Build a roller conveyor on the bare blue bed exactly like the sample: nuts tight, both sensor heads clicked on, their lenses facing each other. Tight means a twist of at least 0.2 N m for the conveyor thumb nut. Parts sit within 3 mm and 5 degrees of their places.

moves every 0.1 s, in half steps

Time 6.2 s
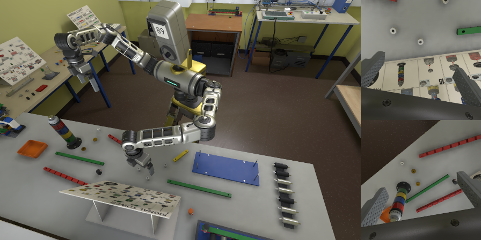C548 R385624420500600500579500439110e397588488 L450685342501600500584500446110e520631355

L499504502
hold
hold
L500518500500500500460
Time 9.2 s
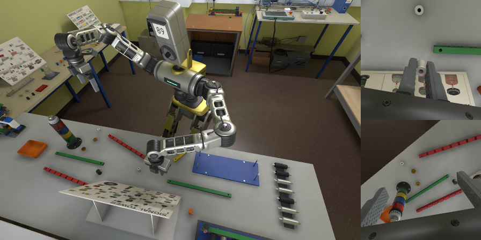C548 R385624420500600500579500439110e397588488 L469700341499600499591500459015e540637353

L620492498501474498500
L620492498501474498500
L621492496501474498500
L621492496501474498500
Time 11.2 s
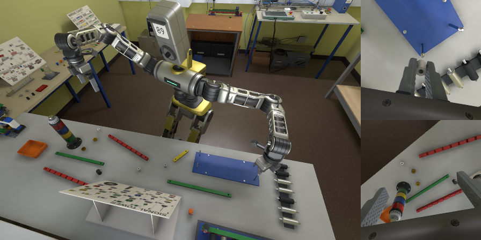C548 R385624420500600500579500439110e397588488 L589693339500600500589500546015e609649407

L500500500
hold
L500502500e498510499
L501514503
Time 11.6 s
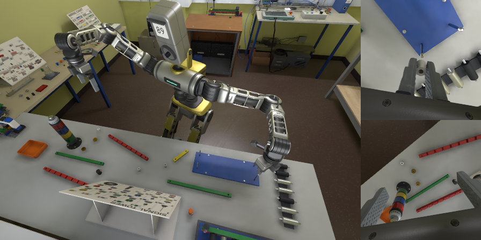C548 R385624420500600500580500439110e397588488 L589693339500600500589500546015e608650407

L502526504
L501526503
L500520500
L500516500
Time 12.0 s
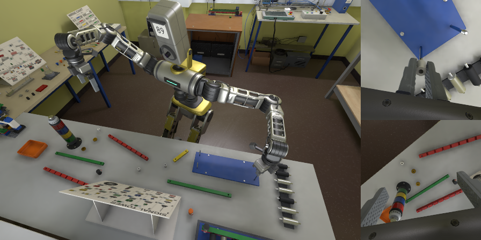C548 R385624420500600500579500439110e397588488 L590699339500600500589500546015e609650408

L500514500
L500512500
L500508500
L500504500
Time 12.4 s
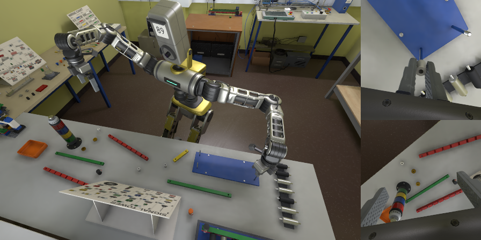C548 R385624420500600500579500439110e397588488 L590701339500600500589500546015e609650409

hold
hold
L500522500
L500546500
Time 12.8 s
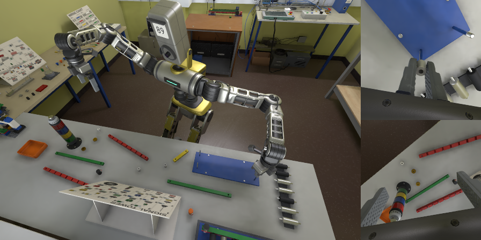C548 R385624420500600500579500439110e397588488 L590704339500600500589500546015e609650409

L500562500e500504500
L500566500e498510496
L500554500
L498538499
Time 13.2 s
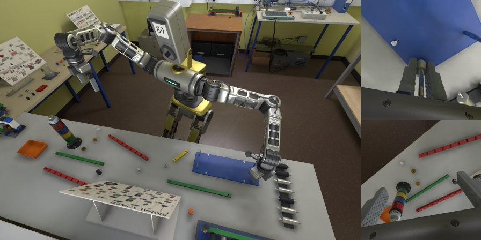C548 R385624420500600500580500439110e397588488 L589717339500600500589500546015e608651408

L500522500
hold
hold
L502500501500500500514
hold
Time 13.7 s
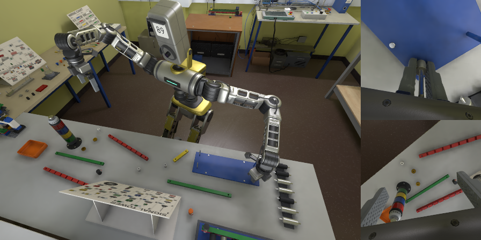C548 R385624420500600500579500439110e397588488 L590719339500600500589500546026e608651408

L500500500
hold
L500496500
L500478500
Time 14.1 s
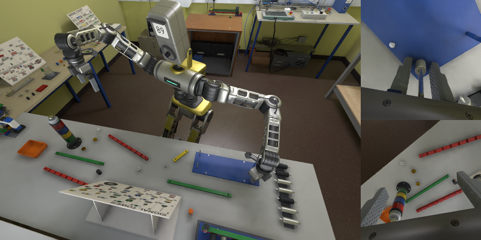C548 R385624420500600500579500439110e397588488 L590718339500600500589500546029e608651408

L500456500
L500424500e501502505
L493402500e500502500
L466410505e497496489
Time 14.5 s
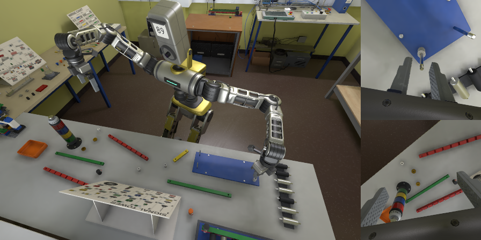C548 R385624420500600500579500439110e397588488 L588701339500600499589500546029e609651409

L433430513501500498507e495494481
L405464518e493490473
L388494519e492490467
L380506521e486494457
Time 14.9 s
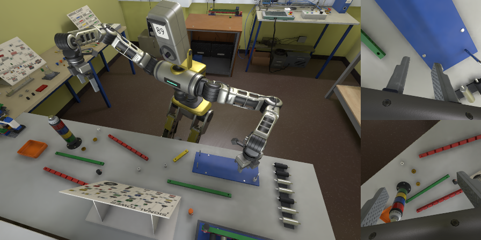C548 R385624420500600500579500439110e397589488 L567694343501600500589499546036e607649403

L379506523
L380506521
L380508521
L380508521501500503500
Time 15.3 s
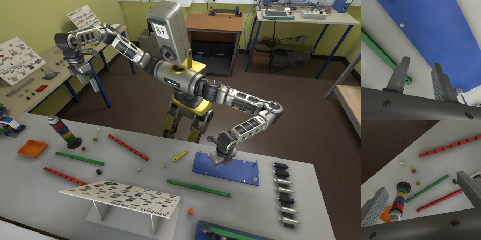C548 R385624420500600500579500439110e397588488 L540696348501600500589499546036e601645389

L379506523
L379506523
L380508521
L382514522e410478425
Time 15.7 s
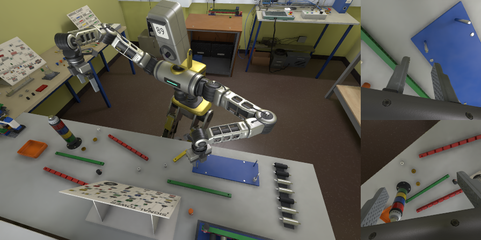C548 R385624420500600500579500439110e397588488 L513697353501600500589499546036e586640371

L383520520e401478431
L384526518e392484439
L385532519
L388532519
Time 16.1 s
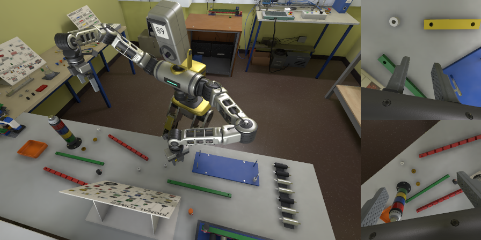C548 R385624420500600500579500439110e397588488 L488704358501600500589499546036e562637357

L395530519
L419524514
L446516507
L473508502
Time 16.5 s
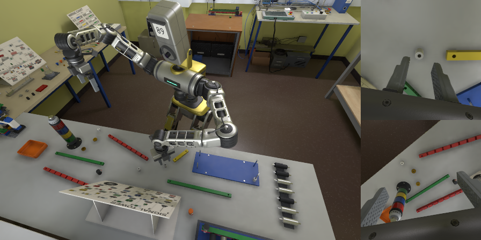C548 R385624420500600500579500439110e397588488 L472708361501600500589499546036e543639353

hold
hold
L501500498
hold
hold
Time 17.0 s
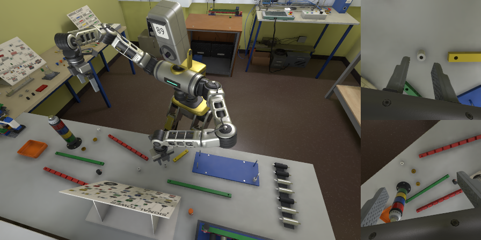C548 R385624420500600500579500439110e397588488 L472708361500600500589500546036e542639353

L501516498
L501530498
L502540501
L502544501e494510499
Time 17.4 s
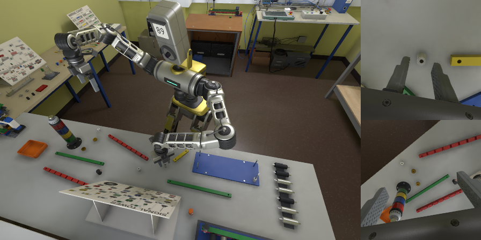C548 R385624420500600500579500439110e397588488 L472714360500600500589500546036e541642353

L501540498e493512500
L499530497e496512500
L500518500
hold
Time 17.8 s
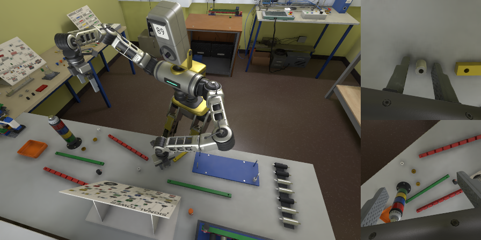C548 R384624420500600500579500439110e397589488 L472721360500600500589500546036e540644353

hold
L500500500502500501464
hold
L500500500500500500500
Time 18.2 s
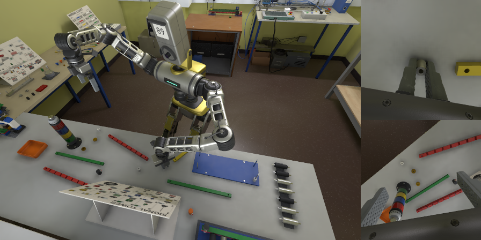C548 R385624420500600500579500439110e397589488 L472721360500600501589500546015e540644353

hold
hold
hold
L500478500
L502452501
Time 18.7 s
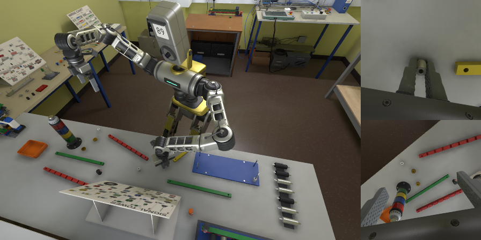C548 R385624420500600500579500439110e397589488 L472719360500600500589500546015e541643353

L519426500
L545412499
L580434499
L610464499
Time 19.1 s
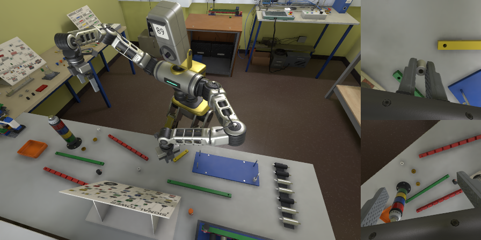C548 R384624420500600500579500439110e397589488 L482703360499600500589501546015e553637355

L623476497
L626478497
L627482499
L627484499
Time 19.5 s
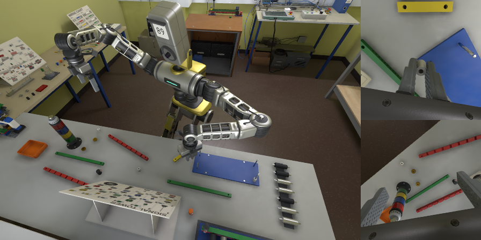C548 R385624420500600500579500439110e397589488 L509698360499600500589501546015e582639367

L628488498
L628492498
L630494497
L630496497e559532615
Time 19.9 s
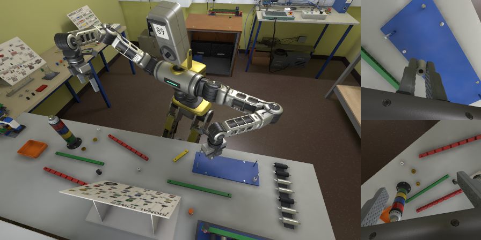C548 R385624420500600500579500439110e397589488 L537695359499600500589501546015e602645391

L629496499e546536614
L628496498
L629496496e524502596
L629494499e514488581
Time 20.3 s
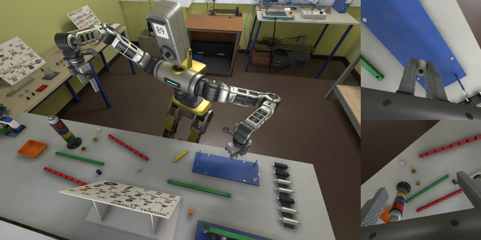C548 R385624420500600500580500439110e397588488 L565694359499600500589501546015e610650415

L628494498e510476569
L620494498
L594496499
L564498499
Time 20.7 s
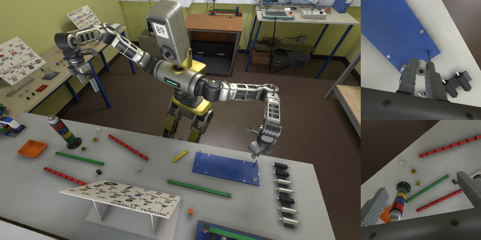C548 R385624420500600500579500439110e397588488 L588693359499600500589501546015e611647427

L534498497
hold
hold
hold
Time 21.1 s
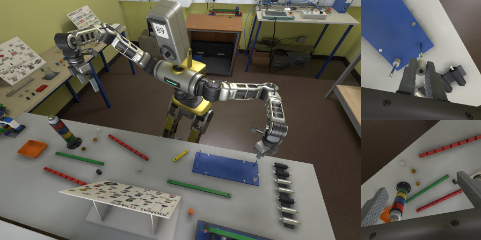C548 R385624420500600500579500439110e397588488 L594693358500600500589500546015e611646428

L499516502
L499530502
L500528500
L500520500
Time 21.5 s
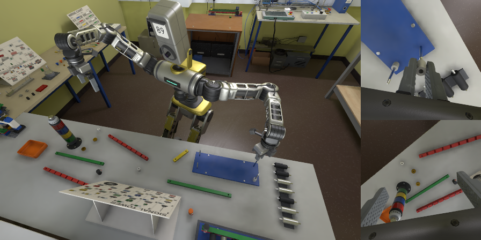C548 R385624420500600500579500439110e397588488 L594697359500600501589500546015e611647428

L500516500
L500512500e500506500
L500510500e500506500
L500508500e499508502
